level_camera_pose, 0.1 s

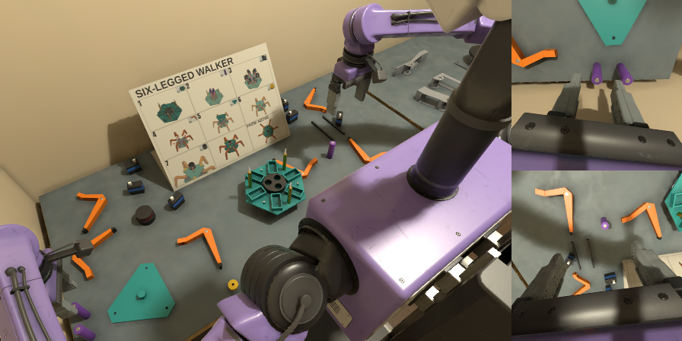R 234 543 694, 0 100 0, -83 0 -55, 94. L -388 644 212, 0 100 0, 36 0 -93, 44. Base. Camera 745, -1 77 64, 100 2 0
R558636424500600500417500445094 L403661303500600500536500407044 B500500500

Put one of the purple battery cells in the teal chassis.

R559636424 L403669303
